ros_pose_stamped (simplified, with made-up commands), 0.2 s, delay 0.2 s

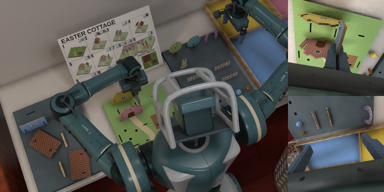R 450 -420 246, 0 0 -100, 100 0 0, 110. L 420 48 132, 0 -1 -100, -1 -100 1, 3. Base. Camera -360 291 1614, 45 -16 -88, -41 -91 -4
right_pose: {position: {x: 0.4501, y: -0.4203, z: 0.2461}, orientation: {x: -0.707, y: -0.707, z: 0.000, w: 0.002}}
right_gripper: {position: 0.1100}
left_pose: {position: {x: 0.4196, y: 0.0479, z: 0.1317}, orientation: {x: 1.000, y: -0.003, z: -0.001, w: 0.004}}
left_gripper: {position: 0.0032}
base: {forward: 0.0000, left: 0.0000, turn_left: 0.000}

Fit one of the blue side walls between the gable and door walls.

left_pose: {position: {x: 0.4207, y: 0.0483, z: 0.1227}, orientation: {x: 1.000, y: 0.002, z: 0.000, w: -0.001}}
left_gripper: {position: 0.0004}
base: {forward: 0.0001, left: 0.0000, turn_left: 0.000}
